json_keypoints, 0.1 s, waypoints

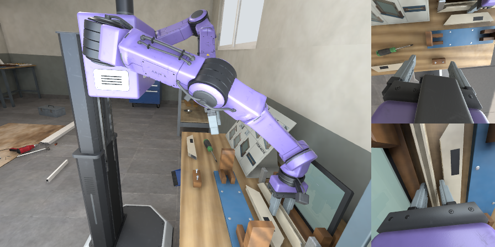R 609 -297 28, 0 0 -100, -100 -2 0, 32. L 406 -98 234, 25 -6 -97, -25 -97 0, 85. Base. Camera 274 -750 496, 2 93 -37, 100 0 5
{"right": {"points": [609.2, -297.6, 148.2, 635.1, -296.5, 28.2, 582.9, -297.6, 28.3]}, "left": {"points": [375.9, -90.1, 349.6, 392.9, -148.5, 233.6, 418.8, -46.8, 233.7]}, "base": [0.0, 0.0, 0.000]}

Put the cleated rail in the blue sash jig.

{"right": {"points": [607.9, -297.8, 148.4, 618.2, -297.7, 28.4, 597.9, -297.9, 28.4]}, "left": {"points": [376.6, -89.7, 350.5, 393.6, -148.0, 234.6, 419.2, -46.8, 234.5]}, "base": [-0.1, 0.0, -0.001]}
